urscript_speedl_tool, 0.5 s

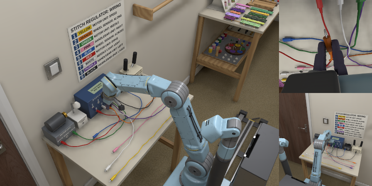R -173 986 973, -17 98 10, 52 0 85, 11. Base. Camera 1939, 0 67 74, 100 1 0

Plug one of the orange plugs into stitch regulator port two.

speedl(in_tool([0.064, 0.020, 0.051, -0.03, -0.10, 0.14]), a=5)
rq_move(253)
set_base([0.000, 0.000, 0.000])
